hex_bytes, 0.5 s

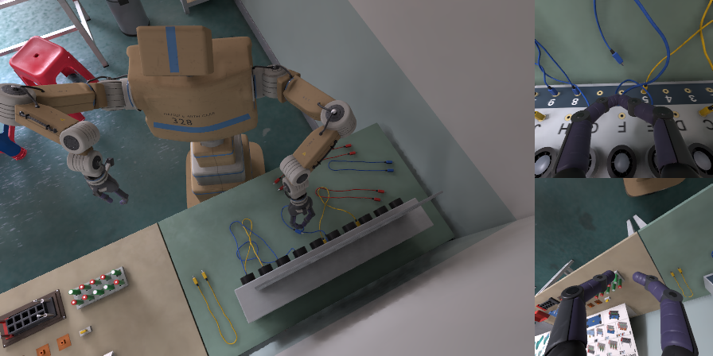R -503 1061 307, -3 98 -20, 99 0 -15, 25, tips 0 -21 146, 0 21 146. L 147 1205 258, 20 90 -39, 89 0 46, 0, tips 0 -1 140, 0 -10 144. Base. Camera 2144, 1 94 35, 100 -1 0

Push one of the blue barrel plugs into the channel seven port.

7FD804801800800800CC5800800800800800800862731BFE8177F7829FFF800800800800800800800800800
